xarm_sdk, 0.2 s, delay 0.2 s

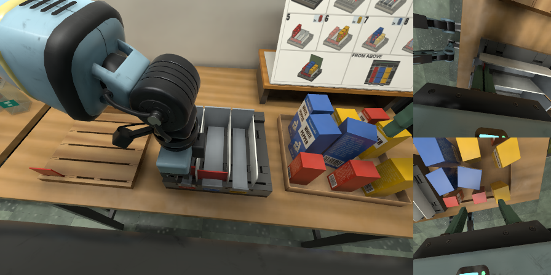R 411 -341 1033, 0 0 -100, -1 -100 0, 70. L 361 66 920, 0 0 -100, 100 -1 0, 2. Base. Camera 196 6 1273, 58 5 -81, 8 -100 0
right.set_servo_cartesian([411.0, -341.2, 1032.7, -180.0, 0.0, -0.3])
right.set_gripper_position(541)
left.set_servo_cartesian([361.2, 66.1, 920.1, 179.9, 0.3, 89.6])
left.set_gripper_position(15)
base.move(0.0, 0.0, 0.0)

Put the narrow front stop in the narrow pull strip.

right.set_servo_cartesian([411.1, -341.4, 1032.6, -180.0, 0.0, -0.3])
left.set_servo_cartesian([361.8, 67.1, 909.8, 179.9, 0.4, 89.6])
left.set_gripper_position(0)
base.move(0.1, -0.2, 0.0)
